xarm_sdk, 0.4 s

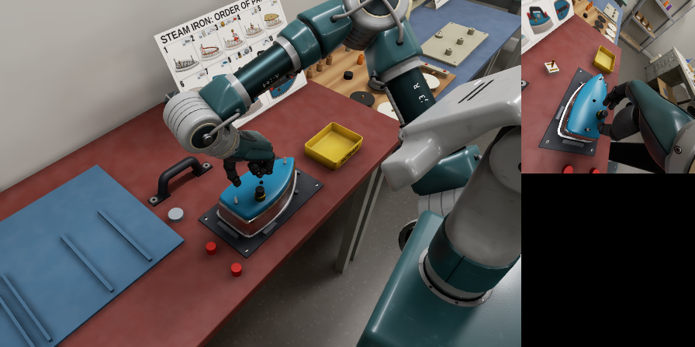R 428 -116 146, 0 0 -100, -31 -95 0, 33, tips 15 23 125, 24 71 125, 6 71 126, -10 40 66, -21 39 60. Base. Camera 113 308 707, 38 -57 -72, -83 -56 0
arm.set_servo_cartesian([427.7, -116.4, 146.2, 180.0, 0.0, -18.2])
arm.set_gripper_position(294)
arm.move_thumb(15.2, 22.9, 124.7)
arm.move_index(23.5, 71.3, 125.2)
arm.move_middle(6.2, 71.0, 125.6)
arm.move_ring(-9.9, 40.3, 65.8)
arm.move_little(-21.3, 38.9, 59.5)
base.move(0.0, 0.0, 0.0)

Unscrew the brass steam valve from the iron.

arm.set_servo_cartesian([408.6, -130.0, 129.2, 180.1, 0.0, -33.2])
arm.set_gripper_position(297)
arm.move_thumb(15.3, 22.6, 124.7)
arm.move_index(23.5, 70.8, 125.7)
arm.move_middle(6.3, 70.5, 124.8)
arm.move_ring(-9.7, 40.4, 65.0)
arm.move_little(-20.7, 38.8, 59.0)
